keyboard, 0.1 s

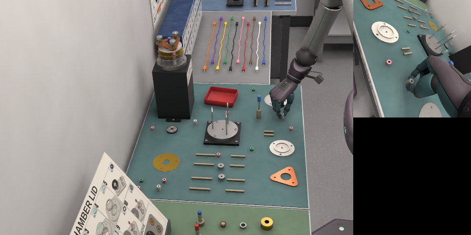R 308 1157 1525, 0 100 0, -87 0 -49, 0, tips 15 36 124, 16 58 125, 6 44 65, -10 41 57, -21 41 52. Base. Camera 1180, -5 60 80, 100 8 0

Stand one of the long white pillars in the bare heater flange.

> r10 middle 0 1 -1
